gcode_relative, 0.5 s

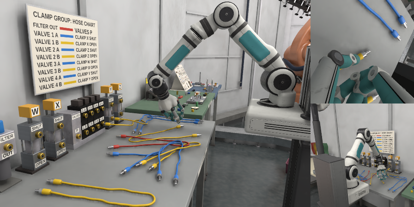R 508 22 52, -28 -45 -85, -94 29 16, 26, tips 0 -20 147, -20 7 93, 12 16 146, -13 18 147, 12 4 124. Base. Camera 123 1132 393, 40 -89 -22, -91 -42 1

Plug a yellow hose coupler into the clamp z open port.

G91 G1 X-2.4 Y-3.7 Z-14.2 A0.0 B0.0 C0.0 S25.9
